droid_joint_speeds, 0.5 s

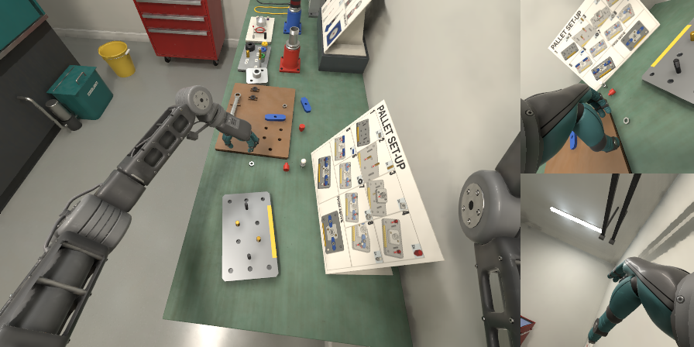R joints 86 12 -16 97 16 -72 24, 604 -151 1692, 90 23 -37, 38 -1 92, 96, tips 15 -12 123, 21 106 124, 4 106 125, -13 107 122. L joints 57 20 -45 59 79 -76 -72, 661 121 1002, 15 1 -99, 0 100 1, 49, tips 15 -15 124, 23 -78 125, 7 -78 125, -10 -40 66. Torso joints 450. Base. Head 6 60. Camera 226 7 1597, 49 5 -87, 11 -99 0

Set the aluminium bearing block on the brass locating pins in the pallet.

[0.00, 0.00, 0.00, -0.01, 0.00, 0.01, 0.00, 0.00, 0.000, 0.000, 0.000, 0.000, 0.000, 0.000, 0.000, 0.000, 0.000, 0.000, 0.000, 0.000, 0.01, -0.01, 0.00, -0.02, 0.00, 0.00, -0.01, 0.49, 0.000, 0.000, 0.000, 0.000, 0.000, 0.000, 0.000, 0.000, 0.000, 0.000, 0.000, 0.000, 0.000, 0.048, 0.000, 0.000, 0.00, 0.00]
